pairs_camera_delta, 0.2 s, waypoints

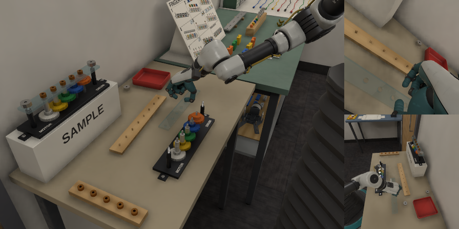R 32 -49 1040, 0 81 59, -89 -27 36, 14, tips 18 27 106, 17 68 107, 7 43 74, -10 40 66, -21 39 60. Base. Camera 608, 0 -81 -59

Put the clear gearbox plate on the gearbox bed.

position x=+1 y=+10 z=+10 rotation rx=+0.1 ry=+0.0 rz=+0.0 grip=+1 thumb thumb_x=+0 thumb_y=-1 thumb_z=+0 index index_x=+0 index_y=+0 index_z=+0 middle middle_x=+0 middle_y=+0 middle_z=+0 ring ring_x=+0 ring_y=+0 ring_z=+0 little little_x=+0 little_y=+0 little_z=-1 | base forward=+0 left=+0 turn_left=+0.0
